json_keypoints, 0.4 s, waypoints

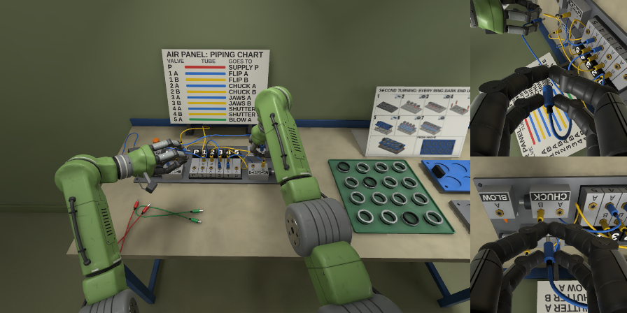R 691 -96 179, 31 0 -95, 0 100 0, 0, tips 19 -6 146, 18 6 146, -18 12 147, -18 -12 147. L 590 162 258, 60 -72 -35, 0 44 -90, 0, tips 18 6 146, 18 -6 146, -18 -12 146, -18 13 146. Base. Head 0 46. Camera 116 1 741, 70 0 -72, 0 -100 0
{"right": {"points": [654.3, -95.6, 293.6, 691.2, -105.5, 179.4, 691.2, -85.5, 179.4], "thumb": [18.6, -6.2, 146.0], "index": [18.4, 6.5, 145.7], "middle": [-18.4, 12.1, 146.8], "ring": [-18.4, -12.0, 146.9]}, "left": {"points": [518.3, 248.1, 300.2, 590.0, 165.9, 249.3, 589.9, 157.1, 267.3], "thumb": [18.3, 6.0, 145.8], "index": [18.4, -6.5, 145.9], "middle": [-18.4, -11.5, 146.5], "ring": [-18.4, 12.9, 146.5]}, "base": [0.0, 0.0, 0.000], "head": [0.000, 0.798]}

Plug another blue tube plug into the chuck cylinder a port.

{"right": {"points": [653.9, -95.5, 293.6, 690.9, -105.4, 179.5, 690.8, -85.4, 179.5], "thumb": [18.6, -3.6, 144.8], "index": [18.4, 1.9, 143.2], "middle": [-18.4, 4.3, 143.6], "ring": [-18.4, -4.3, 143.6]}, "left": {"points": [518.5, 220.3, 289.1, 592.7, 163.6, 213.1, 590.1, 147.4, 225.5], "thumb": [18.3, 2.6, 144.2], "index": [18.4, -1.9, 144.0], "middle": [-18.4, -4.4, 144.0], "ring": [-18.4, 5.4, 143.6]}}
